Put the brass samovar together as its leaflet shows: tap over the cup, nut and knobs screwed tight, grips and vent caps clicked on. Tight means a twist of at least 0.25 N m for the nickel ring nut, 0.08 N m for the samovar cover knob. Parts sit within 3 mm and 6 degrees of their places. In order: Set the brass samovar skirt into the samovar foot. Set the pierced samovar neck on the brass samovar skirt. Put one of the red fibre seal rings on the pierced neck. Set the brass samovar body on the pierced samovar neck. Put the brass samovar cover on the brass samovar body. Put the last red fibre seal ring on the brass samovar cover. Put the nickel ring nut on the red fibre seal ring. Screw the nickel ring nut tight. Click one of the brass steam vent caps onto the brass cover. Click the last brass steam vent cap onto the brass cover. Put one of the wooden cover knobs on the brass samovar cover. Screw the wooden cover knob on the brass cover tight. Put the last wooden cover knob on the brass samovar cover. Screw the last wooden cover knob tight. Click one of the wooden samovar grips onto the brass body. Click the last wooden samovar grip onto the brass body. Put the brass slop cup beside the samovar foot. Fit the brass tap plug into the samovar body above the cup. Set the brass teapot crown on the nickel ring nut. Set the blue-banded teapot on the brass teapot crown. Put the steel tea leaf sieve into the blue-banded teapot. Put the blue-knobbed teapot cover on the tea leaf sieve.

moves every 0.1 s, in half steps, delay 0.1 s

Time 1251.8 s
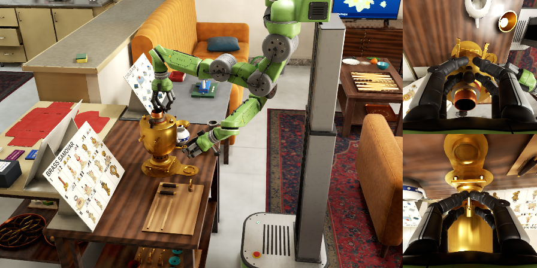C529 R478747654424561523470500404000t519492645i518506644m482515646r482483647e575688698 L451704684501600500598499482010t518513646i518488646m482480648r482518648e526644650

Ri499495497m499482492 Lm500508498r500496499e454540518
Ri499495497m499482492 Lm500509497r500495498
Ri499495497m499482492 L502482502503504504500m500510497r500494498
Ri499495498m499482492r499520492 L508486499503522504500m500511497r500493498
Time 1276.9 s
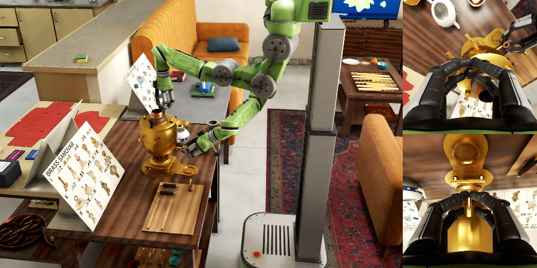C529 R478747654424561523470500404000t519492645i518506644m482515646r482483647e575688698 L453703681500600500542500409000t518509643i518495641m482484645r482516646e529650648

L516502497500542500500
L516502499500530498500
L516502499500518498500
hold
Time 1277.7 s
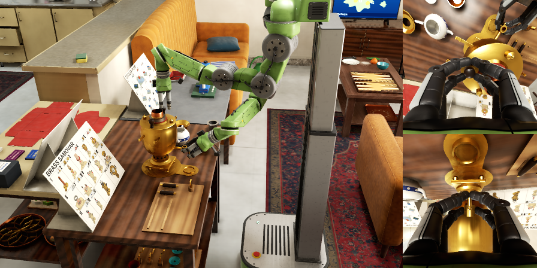C529 R478747653424561523471500404000t519492645i518506644m482515646r482483647e575688698 L453703680500600500514500401000t518509643i518495641m482485645r482515645e529653648

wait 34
Ri500494497
hold
hold
hold
hold
hold
hold
hold
hold
hold
hold
hold
hold
hold
hold
hold
hold
hold
hold
hold
hold
hold
hold
hold
hold
hold
hold
hold
L516500501t500499499m500513495r500487495
L516496501t500503501i500496501m500507497r500492497
L516494501t500510503i500487504m500498500r500502500
L516492501t500514503i500482505m500492501r500508501
L516482501t500511502i500485504m500492501r500509501
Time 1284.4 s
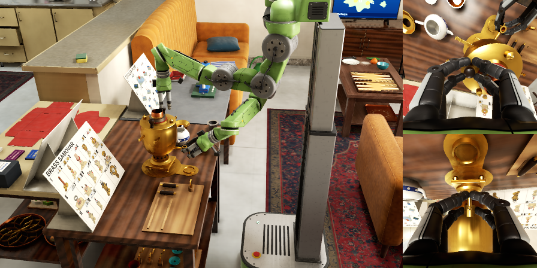C529 R478747654424561523470500404000t519492645i518506644m482515646r482483647e575688698 L454702681500600500514500401012t518515645i518488644m482482645r482517646e529653648

L512472500500498500500t500506501
L505460495500496500500m500497501r500503501
L500456488500490500500t500503500i500496500m500497500r500503500
L496468478500480500500t500508500i500491500m500492500r500508500
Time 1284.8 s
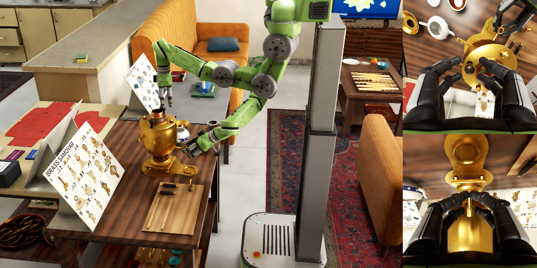C529 R478747654424561523470500404000t519492645i518506644m482515646r482483647e575688698 L454694680500600500516500401032t518524646i518477647m482476647r482525647e528648648

L493486469500472500500t500513500i500486500m500487500r500513500
L490496465500468500500t500516500i500483500m500483500r500516500
L488496464500466500500t500513500i500487500m500487500r500513500
L488498465500468500500i500492500m500492500
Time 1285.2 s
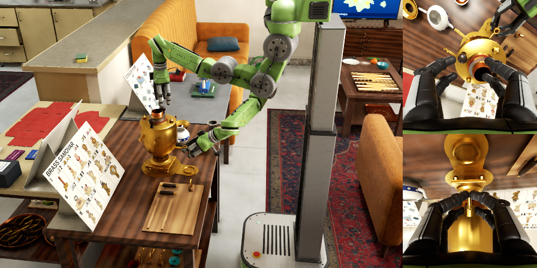C529 R478747654424561523471500404000t519492645i518506644m482515646r482483647e575688698 L450691674500600500537500407063t518540646i518461647m482461647r482539647e526644645

L488498465500468500500r500504500
L493502469500470502500
L496508474500476502500
L501518484500484500500
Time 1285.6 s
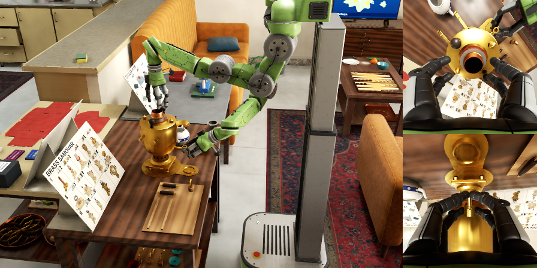C529 R478747654424561523470500404000t519492645i518506644m482515646r482483647e575688698 L446691666500600501557501418072t518544646i518456647m482456647r482544647e524643642

L505522491498492500500
L508524497
L510520500500500500500
L512512500
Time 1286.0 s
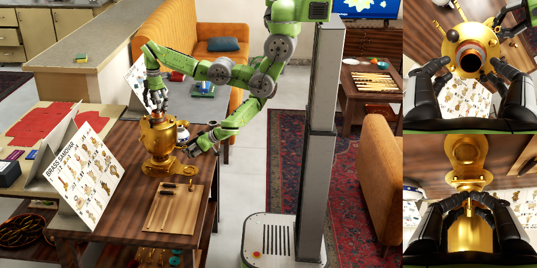C529 R478747654424561523470500404000t519492645i518506644m482515646r482483647e575688698 L445696664500600500561500421073t518544646i518456647m482456647r482544647e524646642

hold
hold
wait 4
L510504500
L512508500
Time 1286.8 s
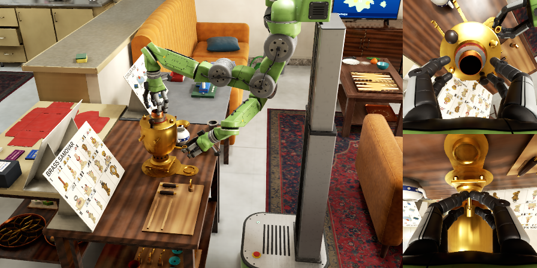C529 R478747654424561523470500404000t519492645i518506644m482515646r482483647e575688698 L445697664500600500561500421073t518544646i518456647m482456647r482544647e524646641

L514510500
hold
hold
L510502500
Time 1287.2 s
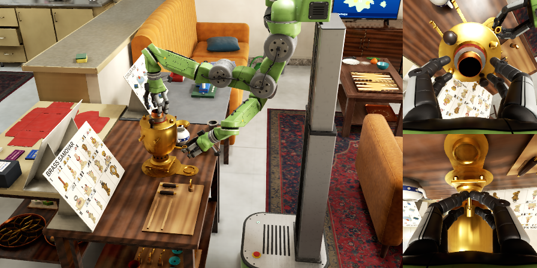C529 R478747654424561523470500404000t519492645i518506644m482515646r482483647e575688698 L446698664500600500561500421073t518544646i518456647m482456647r482544647e525647641

Rt499503499i500492496m500480491r500523490 L510512500
Rm500479490 L510522500
L508528501
Rt500503498 L508528501
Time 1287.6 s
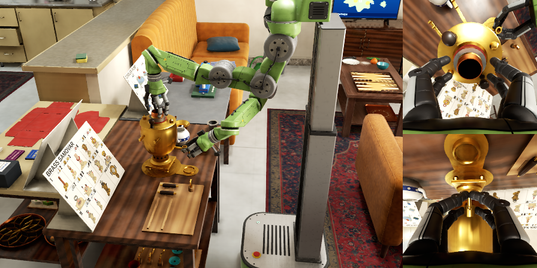C529 R478747654424561523470500404000t518493645i518505644m482515646r482483647e575688698 L446701665501600500561500421073t518544646i518456647m482456647r482544647e525649641

L510526500
L510520500
Rt500503499 L510510500
hold
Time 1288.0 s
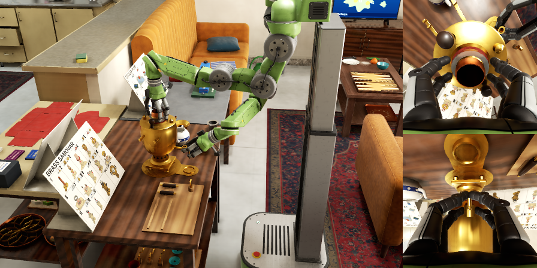C529 R478747654424561523470500404000t519493644i518505644m482515646r482483647e575688698 L446706665501600500561500421073t518544646i518456647m482456647r482544647e525651641

L510500500
Lt500497500i500502500m500503500r500497500
Lt500491500i500508500m500508500r500492500
Lt500488500i500512500m500512500r500488500
Lt500493500i500507500m500507500r500493500
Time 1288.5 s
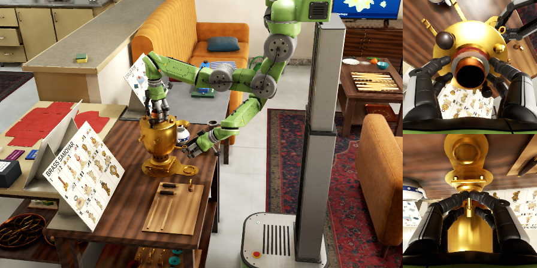C529 R478747654424561523470500404000t519493644i518505644m482515646r482483647e575688698 L446706665500600500561500421063t518539647i518460647m482461647r482540647e525651641

Lt500497499i500503499m500504499r500496499
Lt500493499i500510498m500512498r500489498
Lt500488497i500517496m500519496r500482496
Lt500488498i500516497m500518497
Lm500517497r500483497
hold
L510500500500498500500
L510500500500492500500
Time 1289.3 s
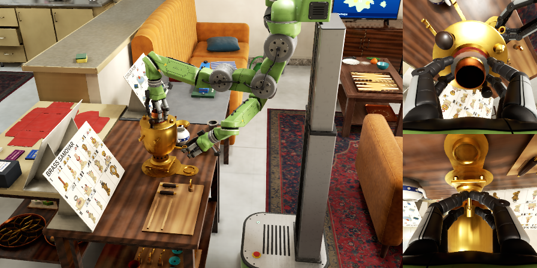C529 R478747654424561523470500404000t519493644i518505644m482515646r482483647e575688698 L446706665500600500562500421058t519537646i518464646m482463646r482537646e525651641

L510500500500484500500
L510500500500476500500
L510500500500470500500
L510500500500464502500
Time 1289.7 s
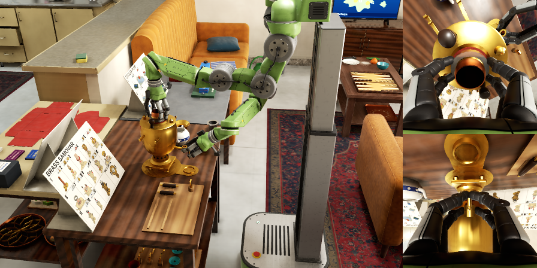C529 R478747654424561523470500404000t519493644i518505644m482515646r482483647e575688698 L446706665501600500571499430058t519537646i518464646m482463646r482537646e525650641

L510500500500462502500
L510500500500462500500
L508500501500462500500
L510500500500462500500
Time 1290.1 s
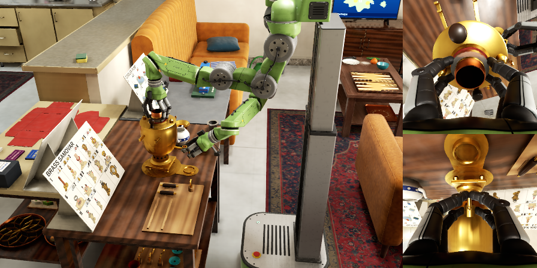C529 R478747654424561523470500404000t519493644i518505644m482515646r482483647e575688698 L446706665500600500588500452058t519537646i518464646m482463646r482537646e525649641

R506498501500498500500 L510500500500462500500
R507498503500496500500 L510500500500464500500
R509498503 L510500500500464500500
R509498503500496500500t500506497i500493497m500480491 L510500500500462500500
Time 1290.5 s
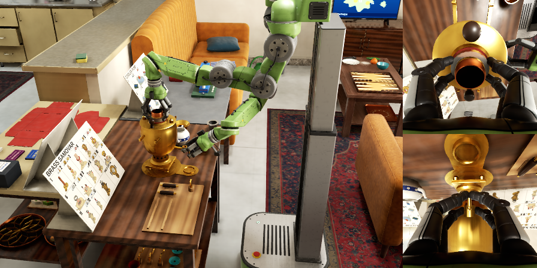C529 R479747654424561522472500404000t519493645i518505644m482515646r482483647e576688699 L446706665501600500598499478058t519537646i518464646m482463646r482537646e525647641

R507498503 L510500500500464502500
R507498505 L510498500500466502500
R507498505500496500500 L508498501500470500500
L508498501500480500500
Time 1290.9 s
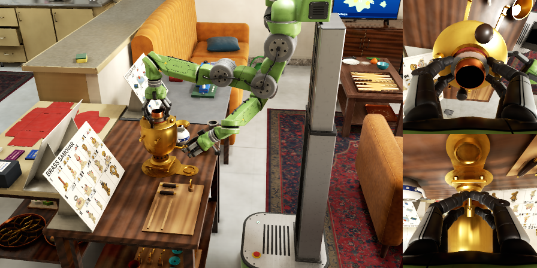C529 R479747655424561521473500404000t519494644i518506644m482515646r482484646e577689701 L446706664500600500600500505058t519537646i518464646m482463646r482537646e525645641

L508498501500488502500
R506498501 L508498501500494502500
Ri500492496
hold
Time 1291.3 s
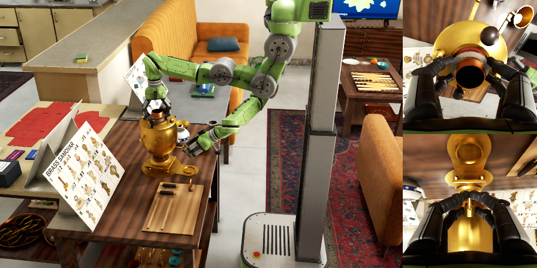C529 R479747655423561520475500403000t519494644i518506644m482515646r482484646e577689701 L446706664501600500599499514058t519537646i518463646m482463646r482537646e525645641

hold
hold
L510498500500516500500t499488498i501517497m501518497r501482497
L510500500500532500500
L510500500500538502500
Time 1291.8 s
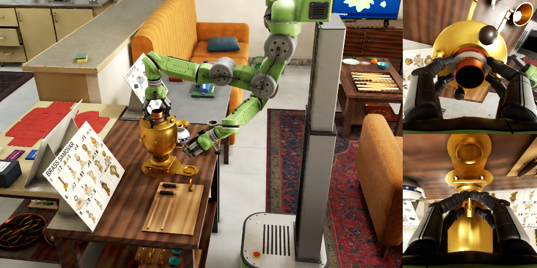C529 R479747655423561520475500403000t519494644i518506644m482515646r482484646e577689701 L446706665501600500600499503058t519537646i518463646m482463646r482537646e525645641

L510500500500538502500
L510500500500538500500i501518497m501519496r501482497
L510500500500540500500
L510500500500540500500
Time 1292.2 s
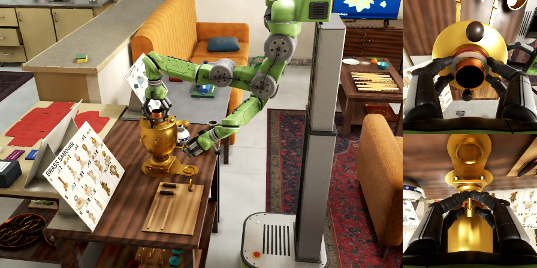C529 R479747655423561520475500403000t519494644i518506644m482515646r482484646e577689701 L446706665501600500597499475058t518537646i518463646m482463646r482537646e525647641

L510500500500540500500
L510500500500538500500
L510500500500538502500
L510500500500538502500
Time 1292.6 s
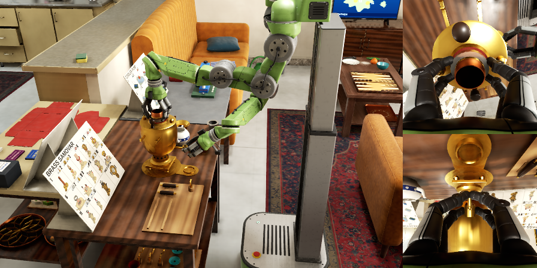C529 R479747655423561520475500403000t519494644i518506644m482515646r482484646e577689701 L446706665500600500586500449058t518537646i518463646m482463646r482537646e525648641

L510500500500538500500
L510500500500538500500
L510500500500538500500
L510500500500538500500
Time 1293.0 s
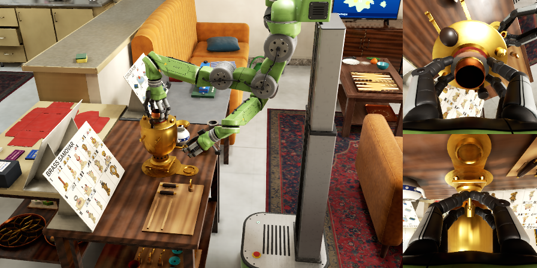C529 R479747655423561520475500403000t519494644i518506644m482515646r482484646e577689701 L446706664500600500569500427058t518537646i518463646m482463646r482537646e525649641

L510500500500538500500
L510500500500538500500
L510500500500536500500
L510500500500524500500
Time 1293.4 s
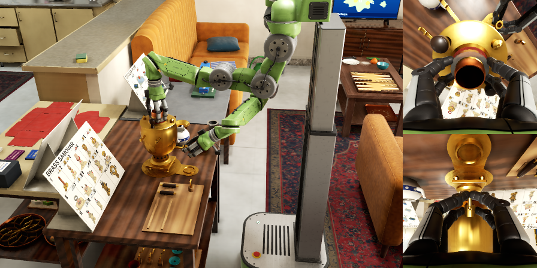C529 R479747655423561520475500403000t519494644i518506644m482515646r482484646e577689701 L446706664501600500547500412058t519537646i518463646m482463646r482537646e525650641

hold
Le461518509
Le461520509
hold
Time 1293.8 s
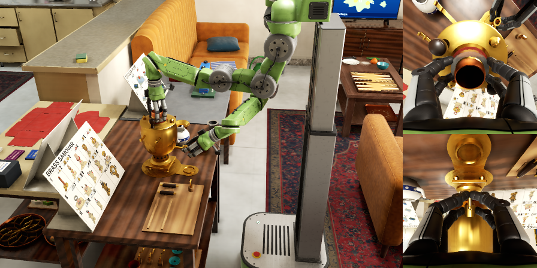C529 R479747655423561520475500403000t519494644i518506644m482516646r482484646e577689701 L446706664501600500544500410058t519537646i518463646m482463646r482537646e525653641

hold
Rt500504498i500494497m500484493r500517493 Lt500491499i501513498m501514498r501486498
Rt500501499i500498499m500494498r500506498 L510498500t500497500i500505500m500505500r500495500
Rt500499500i500501500m500501500r500499500 Lt500501500i500499500m500499500r500501500
R508496501t500498500i500501500r500499500 L510496500t500501500i500499500m500499500r500501500
R518488497t500498500i500501500m500501500r500498500 L510482500t500502500i500498500m500498500r500501500
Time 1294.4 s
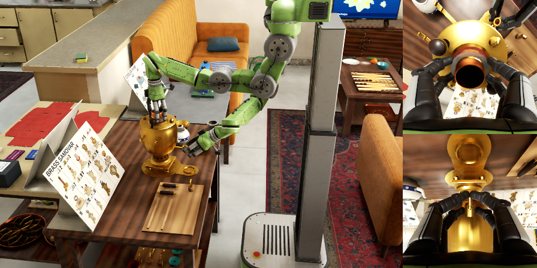C529 R479747655423561520475500403000t519492644i518508645m482518647r482482647e577689701 L446706665501600500544499410061t519539646i518461647m482461646r482539647e524653641

R532478495t500498500i500502500m500501500r500498500 L510464500t500502500i500498500m500498500r500502500
R544468497504496497500t500493501i500507500m500505500r500495500 L510448496t500503500i500497500m500498500r500503500
R550468506509494492500t500490502i500511501 L508442487500502500500t499497500i500503500m500503500r500497500
R544474531519486481500t499490502m500503500r500498500 L503454459500508500500t499490500i500509500m500509500r500490500
